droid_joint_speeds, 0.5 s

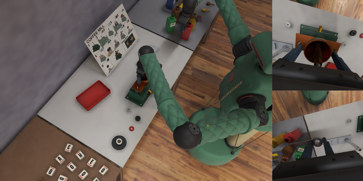R joints 116 67 -84 130 -62 106 -91, 509 -303 242, 0 0 -100, 38 93 0, 34. L joints 121 34 -108 106 115 -84 44, 716 68 172, 0 0 -100, 38 93 0, 100. Torso joints 481. Camera 691 897 1384, 4 -51 -86, -99 -15 4

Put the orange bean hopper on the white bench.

[0.00, 0.00, 0.00, 0.00, 0.00, 0.00, 0.00, 1.00, 0.00, 0.01, 0.00, 0.01, -0.01, 0.01, 0.00, 0.32, 0.000]
